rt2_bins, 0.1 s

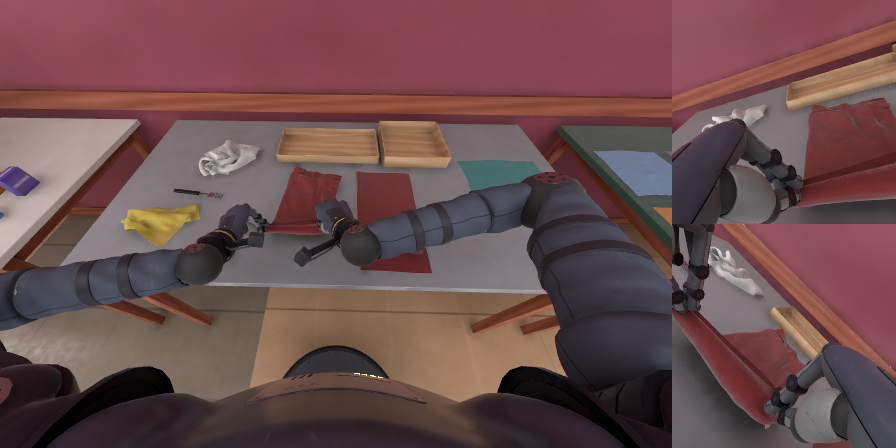R 467 31 94, 31 12 -94, 88 35 33, 0, tips 11 47 123, 25 46 124, 6 65 124, -10 43 56, -22 42 51. L 469 196 95, 40 -27 -87, -91 -24 -34, 0, tips 15 -38 125, 24 -47 125, 6 -51 126, -10 -43 56, -22 -42 51. Base. Head 0 54. Camera 123 0 584, 58 0 -81, 0 -100 0

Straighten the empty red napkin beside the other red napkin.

0 122 129 121 128 124 128 255 128 128 128 128 128 128 128 128 128 128 128 128 128 128 128 121 128 121 128 122 128 255 128 128 128 128 128 128 128 128 128 128 128 128 128 128 128 128 128 128 128 128
